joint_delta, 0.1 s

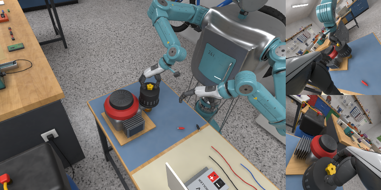R joints 113 13 -112 97 71 -88 120, 531 -80 205, 0 -1 -100, 81 -58 0, 42, tips 15 18 124, 21 75 126, 4 75 125. L joints 56 47 -33 121 75 -81 2, 460 161 253, 6 -9 -99, -59 80 -11, 96, tips 15 21 118, 21 -115 119, 4 -116 120. Torso joints 313. Base. Camera 965 438 846, -42 -55 -72, -82 57 4

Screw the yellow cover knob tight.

R522594489595428657289501t500500500i500500500m500500500 L508500503504504493506500t500499500i500500499m500500500 T496 B500500500
